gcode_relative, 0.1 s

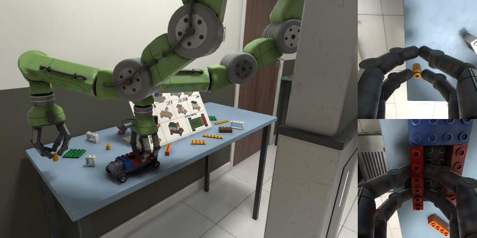R 347 184 51, 1 0 -100, 100 -2 1, 9, tips 19 -12 145, 18 12 145, -18 13 145, -18 -12 145. L 492 424 100, 0 0 -100, -1 -100 0, 0, tips 19 8 145, 18 -5 144, -18 -14 146, -18 13 146. Base. Camera -237 587 413, 69 -66 -31, -69 -72 0

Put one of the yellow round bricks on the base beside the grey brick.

T1 G91 G1 X-0.7 Y-0.3 Z-1.2 A0.0 B0.0 C0.0 S0.0
